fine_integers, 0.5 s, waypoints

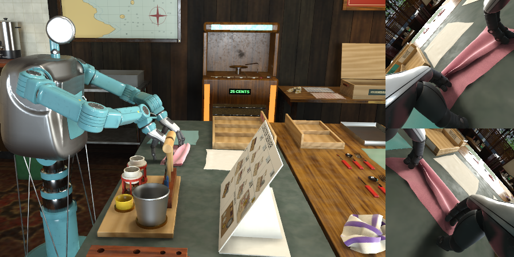R 532 -89 19, -9 -2 -100, 100 0 -9, 36, tips 15 21 124, 21 72 126, 4 72 125. L 556 90 19, -8 3 -100, -99 13 8, 74, tips 15 -3 125, 21 -92 126, 4 -91 125. Base. Camera 747 -1573 601, -5 96 -28, 100 5 1
53210,-8878,1909,-21855,-21832,1227,3587,1534,2109,12441,2070,7194,12577,382,7198,12523,55604,9031,1948,20403,-23357,-1131,7354,1545,-263,12460,2115,-9161,12554,396,-9073,12534,0,0,0

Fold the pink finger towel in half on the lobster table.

52181,-8815,1639,-21784,-21781,1353,3691,1529,2147,12395,2098,7273,12606,483,7404,12627,54569,9193,1708,20300,-23280,-1294,7489,1539,-270,12460,2040,-9140,12551,510,-9407,12613,1,0,0
